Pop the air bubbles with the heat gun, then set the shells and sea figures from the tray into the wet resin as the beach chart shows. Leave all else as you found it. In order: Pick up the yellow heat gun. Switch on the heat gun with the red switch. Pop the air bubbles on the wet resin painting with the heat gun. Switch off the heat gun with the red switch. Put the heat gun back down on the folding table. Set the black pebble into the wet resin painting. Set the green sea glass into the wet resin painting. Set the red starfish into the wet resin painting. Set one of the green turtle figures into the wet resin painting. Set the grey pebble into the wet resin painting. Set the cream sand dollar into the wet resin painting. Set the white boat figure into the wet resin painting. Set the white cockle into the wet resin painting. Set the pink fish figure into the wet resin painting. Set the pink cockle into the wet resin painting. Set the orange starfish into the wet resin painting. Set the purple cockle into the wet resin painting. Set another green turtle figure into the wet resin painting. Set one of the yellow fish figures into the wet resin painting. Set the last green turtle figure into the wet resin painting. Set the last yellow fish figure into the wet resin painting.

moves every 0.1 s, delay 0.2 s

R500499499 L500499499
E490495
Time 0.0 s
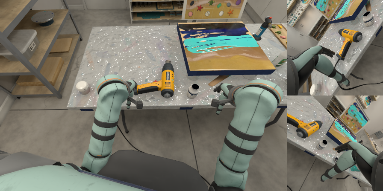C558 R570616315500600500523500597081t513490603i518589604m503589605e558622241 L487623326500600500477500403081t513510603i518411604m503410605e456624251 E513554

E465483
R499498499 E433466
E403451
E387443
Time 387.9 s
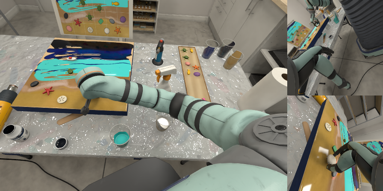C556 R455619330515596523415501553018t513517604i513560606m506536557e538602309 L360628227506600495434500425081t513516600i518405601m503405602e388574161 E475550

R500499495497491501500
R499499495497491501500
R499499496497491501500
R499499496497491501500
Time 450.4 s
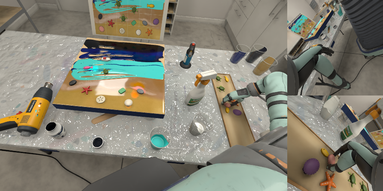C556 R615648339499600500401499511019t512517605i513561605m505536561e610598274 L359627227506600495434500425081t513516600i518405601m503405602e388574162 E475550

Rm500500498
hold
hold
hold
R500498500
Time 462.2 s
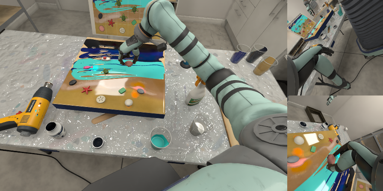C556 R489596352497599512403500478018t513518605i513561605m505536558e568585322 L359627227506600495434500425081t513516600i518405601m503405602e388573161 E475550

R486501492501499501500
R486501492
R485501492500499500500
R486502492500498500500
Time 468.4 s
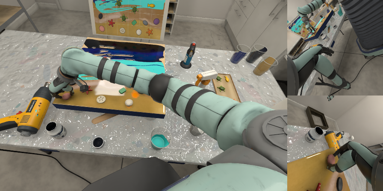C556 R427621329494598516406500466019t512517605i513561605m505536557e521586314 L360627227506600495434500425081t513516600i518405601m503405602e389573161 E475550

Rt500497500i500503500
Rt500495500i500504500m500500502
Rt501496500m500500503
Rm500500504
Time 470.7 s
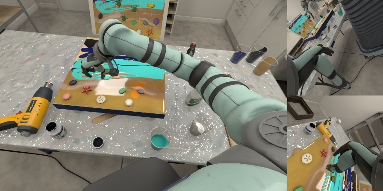C556 R466598339500599513401499513021t513516604i513562605m505536563e557581325 L360627227506600495434500425081t513516600i518405601m503405602e388573161 E475550

R546486516498512500500e537491497
R546487516498511500500
R547488516499510500500
R548489517499510500500
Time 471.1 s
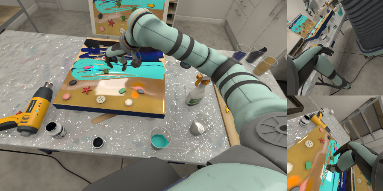C556 R483593344502599511404499529021t513516604i513562605m505536563e570578325 L359627227506600495434500425081t513516600i518405601m503405602e388574161 E475550

R548489517499510500500e537487488
R548488516499510499500
R548488515499510499500
R548489513499510500500e533487481
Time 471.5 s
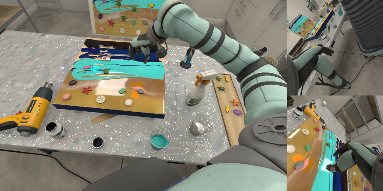C556 R504589351503600509410499543021t513516604i513562605m505536563e587572320 L359627227506600495434500425081t513516600i518405601m503405602e388574161 E475550

R549492511499509500500
R550493509499509500500
R550494507499509500500e530487474
R551496505499508500500
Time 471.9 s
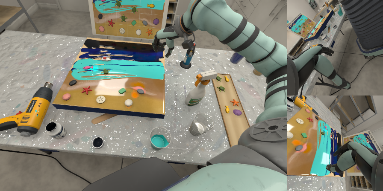C556 R525585357504600507417499556021t513516604i513562605m505536563e603566312 L359627227506600495434500425081t513516600i518405601m503405602e388574161 E475550

R551498504499508500500
R551498505499508500500e520498472
R551498505499508500500
R551499503499509499500
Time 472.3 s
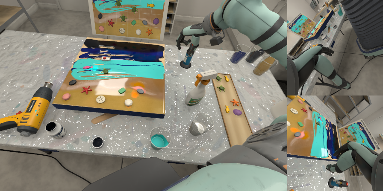C556 R547584359504600505425499566021t513516604i513562605m505536563e616560298 L359627227506600495434500425081t513516600i518405601m503405602e388574161 E475550

R551499501500509499500e511509477
R550500499500508500500
R550501497499508500500
R550501495499508500500
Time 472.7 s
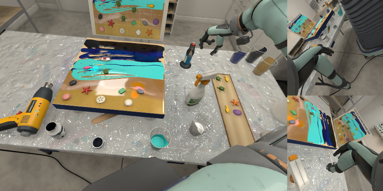C556 R569583360503600504434499575021t513516604i513562605m505536563e622563287 L359627227506600495434500425081t513516600i518405601m503405602e388574162 E475550

R550503493499508500500
R549507492499508499500
R548512492499508499500e501516481
R546519489499508500500
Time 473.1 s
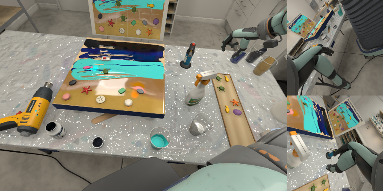C556 R591585358503600503443499582021t513516604i513562605m505536563e625568277 L359627227506600495434500425081t513516600i518405601m503405602e388574162 E475550

R544525486499508500500
R541528485499507500500
R537529485500507500500
R534533486500508500500
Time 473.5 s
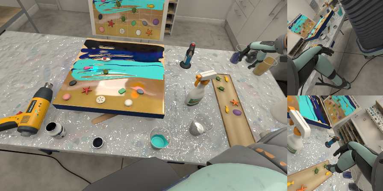C556 R610594353502600502452499588021t513516604i513562605m505536563e625576268 L359628227506600495434500425081t513516600i518405601m503405602e388574162 E475550

R530536487499508500500
R521540489499507500500e488525487
R513544489499507500500
R506547490500507500500
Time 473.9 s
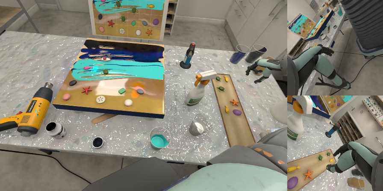C556 R625612347501600501464499593021t513516604i513562605m505536563e620588258 L359627227505600495434500425081t513516600i518405601m503405602e388574162 E475550

R501547492500507500500
R500542494500506500500e481525494
R500535496500504500500
R499525498500503500500
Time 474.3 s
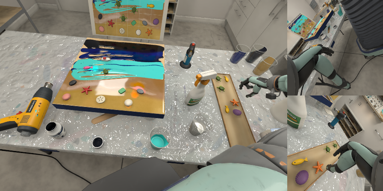C556 R626630344501600501472500596021t513516604i513562605m505536563e615597254 L359627227505600495434500425081t513516600i518405601m503405602e388574162 E475550

R500516498
R500508498500501500500
hold
hold
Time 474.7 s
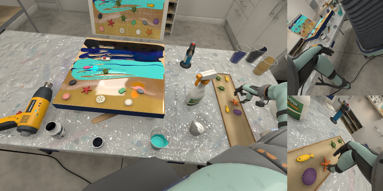C556 R626641342500600501476500597021t513516604i513562605m505536563e609603253 L359627227505600495434500425081t513516600i518405601m503405602e388573162 E475550

hold
hold
hold
R500499500
R499499500
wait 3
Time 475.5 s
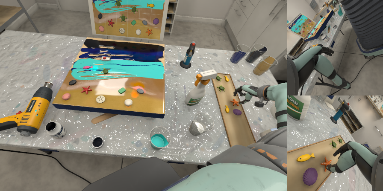C556 R626641342501600501476500597021t513516604i513562605m505536563e609603253 L359627227505600495434500425081t513516600i518405601m503405602e388574162 E475550

R501499500
R501500499
R501501499
R501502499500501500500
R501504499
R500506500
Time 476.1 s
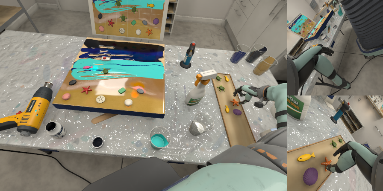C556 R626641342501600501476500597021t513516604i513562605m505536563e609603253 L359627227505600495434500425081t513516600i518405601m503405602e388574162 E475550

R500506500500501500500
R501506499
R501506498
R501506499
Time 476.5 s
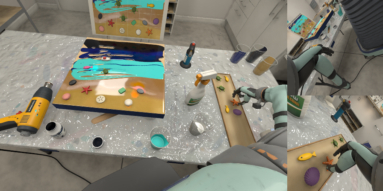C556 R626644342501600500478500598021t513516604i513562605m505536563e608604253 L359627227506600495434500425081t513516600i518405601m503405602e388574162 E475550

R501504499
R500503499
R500502500
hold
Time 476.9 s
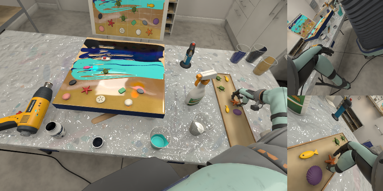C556 R627647342500600501478500598021t513516604i513562605m505536563e607605253 L359627227505600495434500425081t513516600i518405601m503405602e388574162 E475550

hold
R500499500t500503500i500498500
R500500500t500505500i500496500
Rt500505500
Rt500504500i500497500
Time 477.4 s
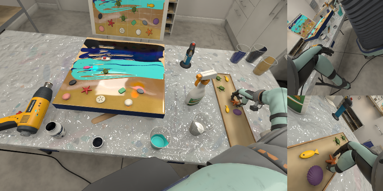C556 R627648342501600500478500598020t513516604i513562605m505536563e607605253 L359627227506600495434500425081t513516600i518405601m503405602e388574162 E475550

Rt500504500i500497500
Rt500504500i500497500
Rt500504500i500497500
Rt500504500i500497500
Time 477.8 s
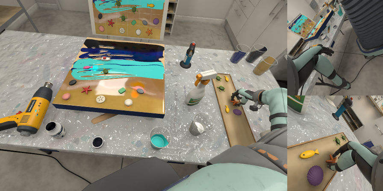C556 R627648342501600500478500598012t513523604i513558605m505536563e607606253 L359627227506600495434500425081t513516600i518405601m503405602e388574162 E475550

Rt500504500i500497500
Rt500503499i500498500m500500499
Rt500504498i500496499m500500498
Rt500505499i500494499m500500497
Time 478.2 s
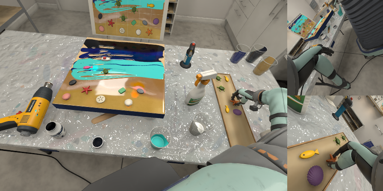C556 R627648342501600500478500598009t513525605i513557605m505536562e607606253 L359627227506600495434500425081t513516600i518405601m503405602e388574162 E475550

Rm500500497
R501498500m500500497
R501495500
R500490500i501496499m500500498
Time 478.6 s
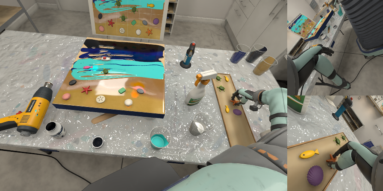C556 R627648342501600500478500598008t513525605i513555605m505537559e607606253 L359627227506600495434500425081t513516600i518405601m503405602e388574162 E475550

R500484500e503497500
R501478500
R501471501500499500500
R500467502500498500500
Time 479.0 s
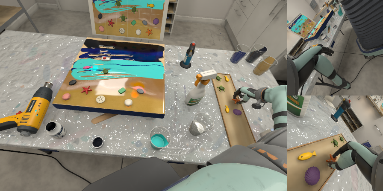C556 R627643342501600500478500598008t513525605i513556605m505537557e608605253 L359627227505600495434500425081t513516600i518405601m503405602e388574162 E475550

R500464504500497501500
R500461505500496501500
R500460506500496500500e514481509
R500461507500496500500
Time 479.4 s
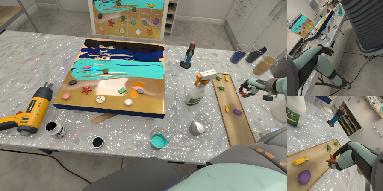C556 R627628344501600501475500597008t513526605i513556605m505537557e613598253 L359627227505600495434500425081t513516600i518405601m503405602e388574162 E475550

R497463508500495500500
R493465508500494500500
R487466508500494501500
R482467508500493501500
